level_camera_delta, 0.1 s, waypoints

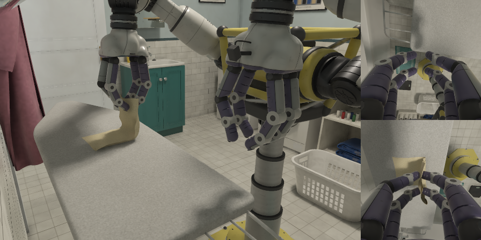R -189 254 900, -5 100 -4, 81 7 59, 0, tips 29 -14 233, 29 11 233, -29 13 233, -29 -12 232. L 156 240 580, -9 100 -2, -65 -5 76, 24, tips 29 25 235, 29 -25 234, -29 -25 234, -29 25 234. Camera 1253, 0 33 94, 100 1 0

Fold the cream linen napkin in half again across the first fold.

R484501489504500495500t500527486i500461478m500461478r500538479 L500499499501500500499t500500500i500500500m500500500r500501500
